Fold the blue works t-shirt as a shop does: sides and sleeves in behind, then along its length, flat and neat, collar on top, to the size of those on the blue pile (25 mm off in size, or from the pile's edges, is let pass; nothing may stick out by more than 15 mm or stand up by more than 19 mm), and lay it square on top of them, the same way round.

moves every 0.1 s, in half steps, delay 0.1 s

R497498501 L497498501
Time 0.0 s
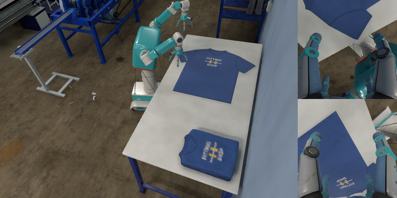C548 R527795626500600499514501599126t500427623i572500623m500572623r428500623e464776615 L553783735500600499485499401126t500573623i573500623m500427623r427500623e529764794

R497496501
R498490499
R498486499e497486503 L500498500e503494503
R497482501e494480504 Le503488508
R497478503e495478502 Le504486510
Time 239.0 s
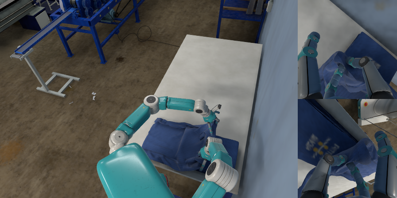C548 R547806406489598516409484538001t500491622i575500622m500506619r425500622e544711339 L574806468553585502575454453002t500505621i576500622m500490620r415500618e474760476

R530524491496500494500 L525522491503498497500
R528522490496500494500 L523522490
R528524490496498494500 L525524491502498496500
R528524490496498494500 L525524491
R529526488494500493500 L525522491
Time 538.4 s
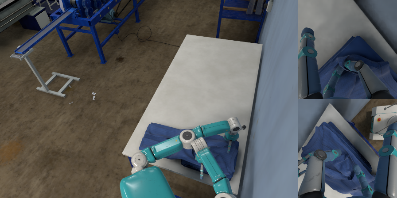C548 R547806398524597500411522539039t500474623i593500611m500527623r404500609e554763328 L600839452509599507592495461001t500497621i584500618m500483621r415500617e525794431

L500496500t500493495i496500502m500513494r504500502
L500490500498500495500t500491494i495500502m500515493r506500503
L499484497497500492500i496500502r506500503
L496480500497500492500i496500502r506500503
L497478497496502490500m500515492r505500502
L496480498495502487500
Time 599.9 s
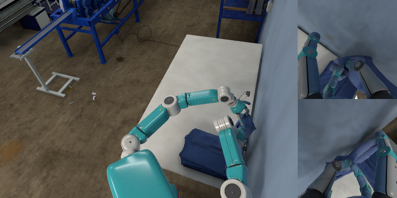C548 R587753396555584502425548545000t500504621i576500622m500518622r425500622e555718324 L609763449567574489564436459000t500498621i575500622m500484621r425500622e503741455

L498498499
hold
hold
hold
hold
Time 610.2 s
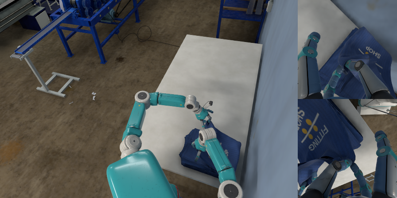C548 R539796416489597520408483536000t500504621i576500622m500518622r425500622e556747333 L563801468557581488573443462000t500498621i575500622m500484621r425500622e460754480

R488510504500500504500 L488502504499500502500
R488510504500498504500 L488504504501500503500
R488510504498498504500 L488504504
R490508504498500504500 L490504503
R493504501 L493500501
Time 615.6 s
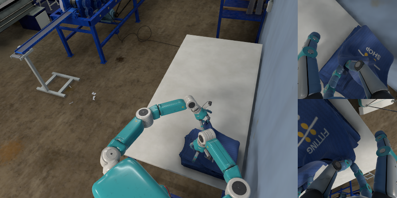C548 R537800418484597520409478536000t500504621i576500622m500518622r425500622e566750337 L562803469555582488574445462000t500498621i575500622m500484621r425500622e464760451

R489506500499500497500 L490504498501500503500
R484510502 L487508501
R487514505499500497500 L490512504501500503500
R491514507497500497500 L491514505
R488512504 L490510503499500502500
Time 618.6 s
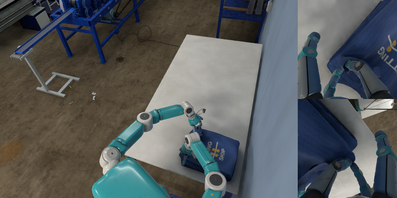C548 R522827425487599509409484537000t500504621i576500622m500518622r425500622e546763350 L549828475540591489583459463000t500498621i575500622m500484621r425500622e463769450

R492518503 L493514501501500503500
R493512501 L495508502
hold
L499496497
hold
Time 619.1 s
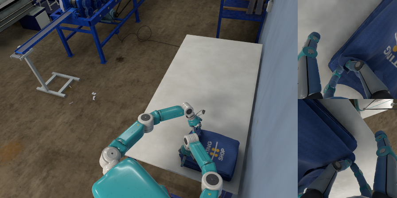C548 R521831425486599508409484538000t500504621i576500622m500518622r425500622e543766351 L548831476538592490584461463000t500498621i575500622m500484621r425500622e464770449

hold
hold
hold
hold
hold
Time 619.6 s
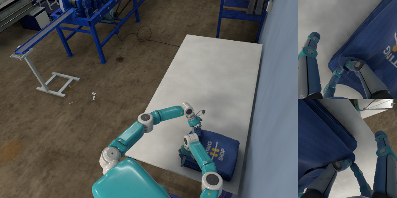C548 R521831425486599508409484538000t500504621i576500622m500518622r425500622e543766351 L548831476538592490584461462000t500498621i575500622m500484621r425500622e463770449

hold
hold
hold
hold
hold
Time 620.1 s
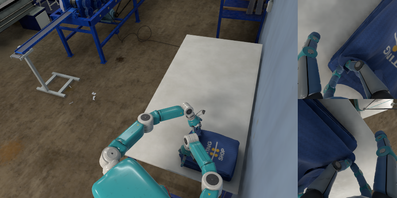C548 R521831425486599508409484538000t500504621i576500622m500518622r425500622e543766351 L548831476538592490584461462000t500498621i575500622m500484621r425500622e463770449

hold
hold
hold
hold
hold
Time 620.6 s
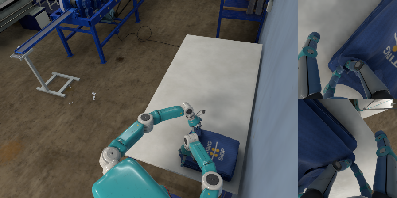C548 R521831425486599508409484538000t500504621i576500622m500518622r425500622e543766351 L548831476538592490584461462000t500498621i575500622m500484621r425500622e463770449

hold
hold
hold
hold
hold
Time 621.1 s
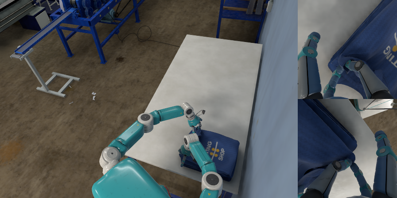C548 R521831425486599508409484538000t500504621i576500622m500518622r425500622e543766351 L548831476538592490584461462000t500498621i575500622m500484621r425500622e463770449

hold
hold
hold
hold
hold
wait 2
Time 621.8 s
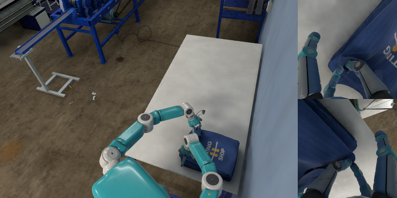C548 R521831425486599508409484538000t500504621i576500622m500518622r425500622e543766351 L548831476538592490584461462000t500498621i575500622m500484621r425500622e463770449

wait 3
Rt500500499i503500498m500493497r496500498 Lt500496496i504500498m500511495r496500498
Rt500486502i511500494m500499499r489500494 Lt500511501i511500494m500502499r487500493
Rt500476502i515500491m500504501r482500489 Lt500521502i515500491m500494502r485500491
Rt500480501i514500491m500507502r486500491 Lt500522502i513500492m500491503r486500491
Rt500485501i511500492r490500493 Lt500517501i509500494r490500492
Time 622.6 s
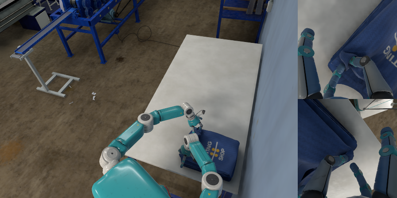C548 R521831426486599508409484538017t500488623i587500616m500518622r412500615e543766351 L548831476538592490584461462015t500512622i586500616m500483621r413500615e463770449

Ri507500494r494500495 Lt500508500i506500496r493500494
Li505500496m500498500
Li504500497
Ri503500497
Ri503500497
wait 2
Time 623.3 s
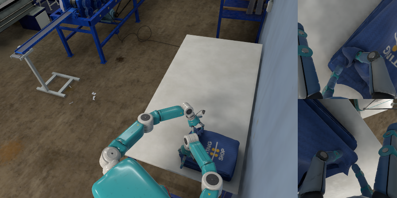C548 R521831426486599508409484538032t500477623i593500612m500523623r404500608e543766351 L548831476538592490584461462033t500523623i597500608m500477623r404500608e463770449

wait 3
L493498501499500502500
L487498505
L484496507501500503500
L483498506
L483498504501500503500
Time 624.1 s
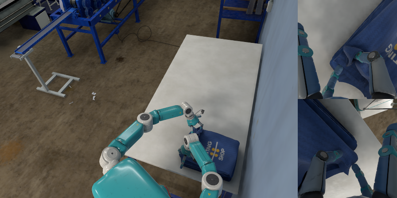C548 R521831426486599508409484538032t500477623i592500612m500523623r404500608e543766351 L546831477537592490585462463033t500523623i597500608m500477623r404500608e462770450

L484498507
L484496507501500503500
L483498504
L483498504501500503500
L483496506
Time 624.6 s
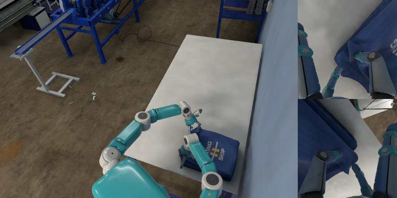C548 R521831426486599508409484538032t500477623i592500612m500523623r404500608e543766351 L542831479535593490585464462033t500523623i597500608m500477623r404500608e459770452

L483496506501500503500
L483496506500500504500
L482496508
L482496508499500502500
L483498506499500502500
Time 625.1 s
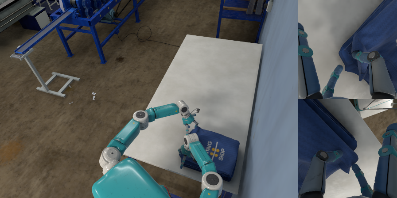C548 R521831425486599508409484538032t500477623i592500612m500523623r404500608e543766351 L537831481532594491586467462033t500523623i597500608m500477623r404500608e456769454

L483496506501500503500
L483496506500500504500
L483496504
L490496503
hold
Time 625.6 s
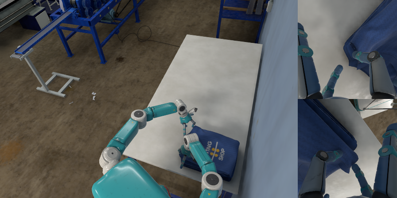C548 R521831426486599508409484538032t500477623i592500612m500523623r404500608e543766351 L533831483530595491587469462033t500523623i597500608m500477623r404500608e453768456

hold
hold
hold
hold
R500484494 L498482499t500493500m500508500
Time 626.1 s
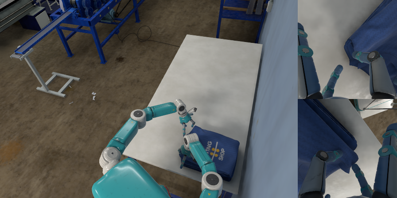C548 R521831426486599508409484538032t500477623i592500612m500523623r404500608e543766351 L532831483530595491587469462033t500523623i597500608m500477623r404500608e452768456

R502470490 L496470500t500499500m500503499r500500501
R505464489 L496464500502498501500t500494498i498500502m500510496r501500501
R503466488498500499500 L496464498t500496500i499500500m500505500r500500501
R503464488 L496464500t500497501m500502501
R501466487 L496466498t500498501i501500499m500501502
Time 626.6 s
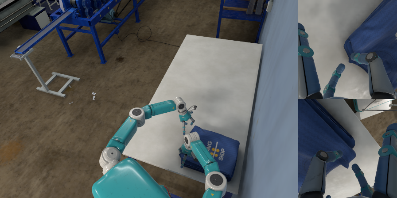C548 R521825423487599508409485538032t500477623i592500612m500523623r404500608e547762350 L532824483529595492588470463019t500517622i595500609m500485621r404500609e451765457

R499466482 L503470488t500499500m500500501
R492468477498500499500 L509474478499500502500t500494497i502500498m500509496r501500500
R488468476497502497500 L511476472500498504500t500497500i503500498m500502500r499500499
R486470475497500497500 L512476470500498504500t500497499i502500498m500506498
R487470473497500497500 L511476472498498504500t500494497i499500500m500510495r500500499
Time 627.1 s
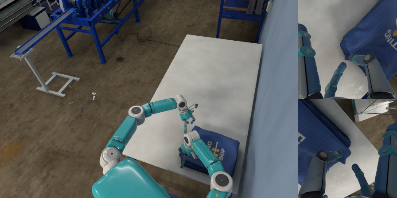C548 R521816419488599507409486538032t500477623i592500612m500523623r404500608e552757347 L533817479528596492588471463010t500513622i594500611m500489621r407500611e451761457

R489468474 L513476473498500504500t500499500i501500499m500501500r497500497
R488468476496500498500 L514476471498500504500t500502502i502500498m500495502
R488470476497500497500 L513478473500498504500t500504503m500492504r494500495
R486470475497500497500 L511476472i501500499r497500497
R487468473497500497500 L511476472499498502500r497500497
